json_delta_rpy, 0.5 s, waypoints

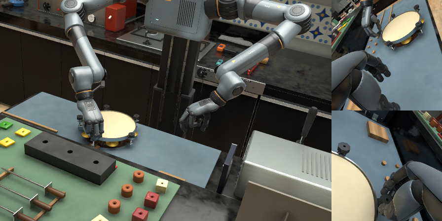R 592 -122 75, -2 0 -100, 63 78 -1, 16, tips 14 31 123, 25 62 124, 6 64 124, -13 40 60. L 455 224 141, 0 0 -100, -45 89 0, 55, tips 16 -11 123, 27 -83 125, 6 -83 125, -13 -40 66. Base. Camera 1590 373 815, -85 -20 -48, -30 94 14

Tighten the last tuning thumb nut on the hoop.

{"right": {"position": {"x": 1.8, "y": 1.8, "z": 0.9}, "rotation": {"roll": -0.2, "pitch": -0.4, "yaw": -26.5}, "grip": 0.00, "thumb": {"thumb_x": 6.4, "thumb_y": 29.1, "thumb_z": -11.5}, "index": {"index_x": -1.1, "index_y": -16.8, "index_z": -5.2}, "middle": {"middle_x": 0.0, "middle_y": -15.7, "middle_z": -6.3}, "ring": {"ring_x": -0.1, "ring_y": 1.6, "ring_z": -3.0}}, "left": {"position": {"x": 0.7, "y": -0.5, "z": -0.1}, "thumb": {"thumb_x": 0.1, "thumb_y": 0.2, "thumb_z": 0.0}, "index": {"index_x": -0.1, "index_y": -0.2, "index_z": 0.0}, "middle": {"middle_x": 0.0, "middle_y": -0.1, "middle_z": 0.0}, "ring": {"ring_x": -0.2, "ring_y": -0.3, "ring_z": -0.2}}}
